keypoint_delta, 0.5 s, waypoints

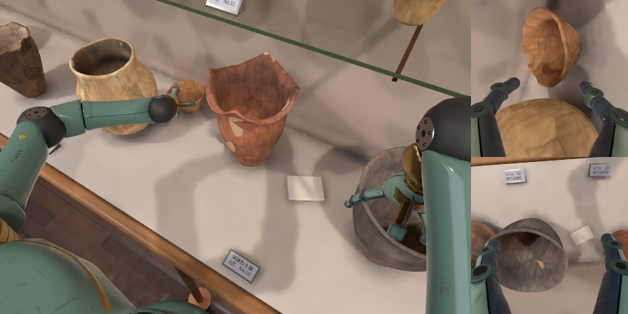R 187 378 165, 0 100 0, -85 0 52, 83, tips 0 -50 96, 0 49 97. L -186 637 662, 5 61 79, -4 80 -60, 51, tips 0 31 97, 0 -30 97. Camera 1434, -2 81 58, 100 3 0

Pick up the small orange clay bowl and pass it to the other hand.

R500500500 L506570536501504496500497503t500500500i500499500
